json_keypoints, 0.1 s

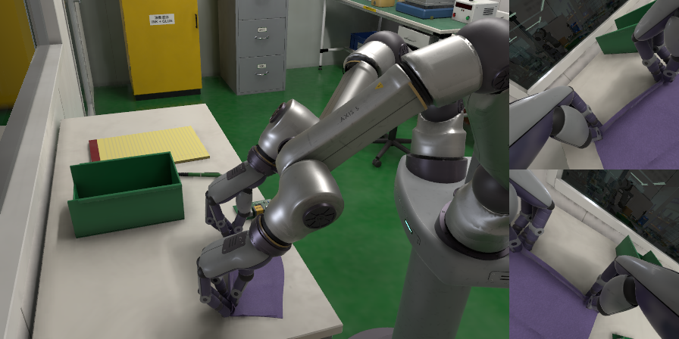R 542 281 24, 0 3 -100, 99 17 0, 0, tips 16 45 137, 23 58 139, 5 57 138, -12 53 134. L 525 451 24, 1 -3 -100, -100 0 -1, 0, tips 17 -44 137, 23 -57 139, 6 -54 138, -12 -52 134. Camera 444 987 568, 6 -87 -49, -100 -7 0
{"right": {"points": [542.1, 277.1, 143.8, 531.8, 279.0, 23.8, 551.6, 282.4, 23.8], "thumb": [16.0, 45.4, 137.5], "index": [22.9, 57.5, 138.8], "middle": [5.5, 56.7, 137.9], "ring": [-11.9, 53.0, 134.2]}, "left": {"points": [523.9, 454.9, 144.3, 515.0, 451.0, 24.3, 535.0, 451.0, 24.4], "thumb": [16.7, -43.6, 137.4], "index": [22.9, -57.3, 138.8], "middle": [5.5, -53.8, 138.0], "ring": [-11.9, -52.2, 133.9]}}

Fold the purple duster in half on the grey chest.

{"right": {"points": [538.0, 276.7, 150.8, 527.8, 278.7, 30.8, 547.5, 282.1, 30.8], "thumb": [22.4, 88.8, 113.1], "index": [20.9, 31.0, 125.2], "middle": [5.5, 43.9, 130.4], "ring": [-11.5, 53.0, 134.2]}, "left": {"points": [519.9, 454.5, 152.3, 511.0, 450.7, 32.3, 531.0, 450.7, 32.5], "thumb": [22.6, -85.8, 114.6], "index": [20.9, -30.7, 125.8], "middle": [5.5, -41.0, 130.8], "ring": [-12.4, -52.1, 134.0]}}
